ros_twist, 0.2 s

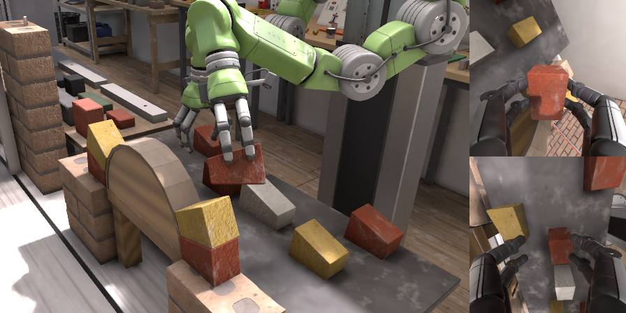R 400 -135 116, 3 1 -100, -100 9 -3, 69, tips 18 -43 146, 18 43 146, -18 43 146, -18 -43 146. L 508 124 213, 17 52 -84, 55 66 52, 49, tips 19 32 146, 18 -33 146, -18 -33 146, -18 32 146. Base. Camera 958 645 550, -58 -69 -44, -77 64 3

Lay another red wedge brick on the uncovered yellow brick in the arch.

right_twist: {linear: {x: -0.086, y: 0.118, z: -0.045}, angular: {x: 0.21, y: 0.03, z: 0.28}}
right_gripper: {position: 0.070}
right_thumb: {thumb_x: 0.000, thumb_y: 0.000, thumb_z: 0.000}
right_index: {index_x: 0.000, index_y: 0.000, index_z: 0.000}
right_middle: {middle_x: 0.000, middle_y: 0.000, middle_z: 0.000}
right_ring: {ring_x: 0.000, ring_y: 0.000, ring_z: 0.000}
left_twist: {linear: {x: 0.171, y: -0.012, z: 0.042}, angular: {x: 0.62, y: 1.10, z: -1.27}}
left_gripper: {position: 0.034}
left_thumb: {thumb_x: 0.000, thumb_y: 0.000, thumb_z: 0.000}
left_index: {index_x: 0.000, index_y: 0.000, index_z: 0.000}
left_middle: {middle_x: 0.000, middle_y: 0.000, middle_z: 0.000}
left_ring: {ring_x: 0.000, ring_y: 0.000, ring_z: 0.000}
cmd_vel: {linear: {x: 0.000, y: 0.000}, angular: {z: 0.00}}
